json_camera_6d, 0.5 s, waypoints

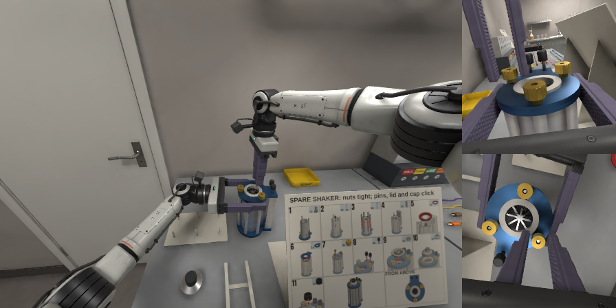R 94 86 545, -1 88 48, -15 -48 87, 29. L 96 135 529, 100 0 1, 1 48 -87, 100. Base. Camera 538, 0 -88 -48
{"right": {"position": [0.094, 0.086, 0.545], "rotation": [-0.989, 0.063, -0.131, -0.145, -0.475, 0.868], "gripper": 0.029}, "left": {"position": [0.096, 0.135, 0.529], "rotation": [0.004, -0.875, -0.484, 0.010, 0.484, -0.875], "gripper": 0.100}, "base": [0.000, 0.000, 0.000]}

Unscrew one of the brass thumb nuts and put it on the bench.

{"right": {"position": [0.094, 0.086, 0.544], "rotation": [-0.857, -0.251, 0.450, 0.516, -0.413, 0.751], "gripper": 0.029}, "left": {"position": [0.095, 0.135, 0.529], "rotation": [0.004, -0.875, -0.484, 0.008, 0.484, -0.875], "gripper": 0.091}, "base": [0.000, 0.000, 0.000]}
